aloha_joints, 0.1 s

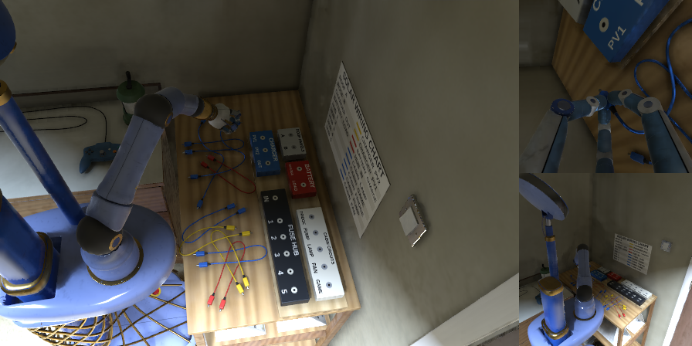R joints -52 51 10 89 -87 27 -55, 472 524 865, 59 30 -75, -78 -4 -62, 5, tips 0 -7 143, 12 5 146, -11 4 145. Torso joints 531. Base. Camera 350 -536 2098, 12 55 -83, 99 -15 4
[-0.913, 0.893, 0.183, 1.551, -1.515, 0.470, -0.964, 0.04, 0.000, -0.007, 0.143, 0.012, 0.005, 0.146, -0.011, 0.004, 0.145, 0.531, 0.000, 0.000, 0.000]

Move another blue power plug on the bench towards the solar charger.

[-1.033, 1.005, 0.106, 1.480, -1.697, 0.533, -0.920, 0.03, 0.000, -0.004, 0.142, -0.013, -0.001, 0.130, 0.015, -0.001, 0.130, 0.531, 0.000, 0.000, 0.000]
